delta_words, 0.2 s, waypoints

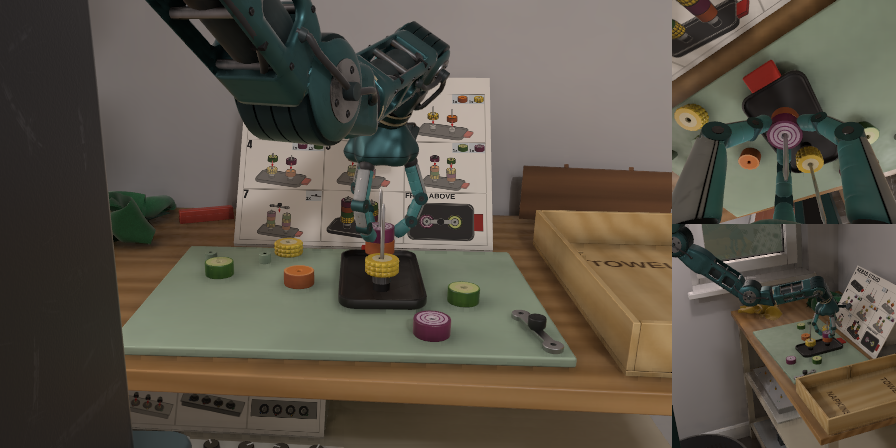R 61 253 841, 0 100 0, 48 0 -88, 35, tips 0 -25 152, 23 13 152, -23 13 152. Camera 331, 0 28 96, 100 0 0

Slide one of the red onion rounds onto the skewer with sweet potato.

R left 1 away 1 open 2t500499500i502501500m499501500
